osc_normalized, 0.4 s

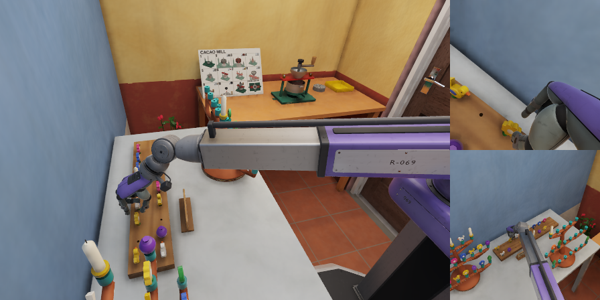R 839 -234 891, 3 1 -100, 100 9 3, 11, tips 15 27 122, 15 69 123, 7 36 87, -8 31 78, -18 32 70. Base. Camera 683 267 1468, -17 -78 -60, -98 18 4

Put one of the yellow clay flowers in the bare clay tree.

[-0.008, -0.003, -0.049, 0.000, 0.000, 0.000, 0.85, -0.001, 0.014, 0.000, 0.007, -0.033, -0.001, 0.000, 0.000, 0.000, 0.000, 0.000, 0.000, 0.000, 0.000, 0.000, 0.000, 0.000, 0.000]
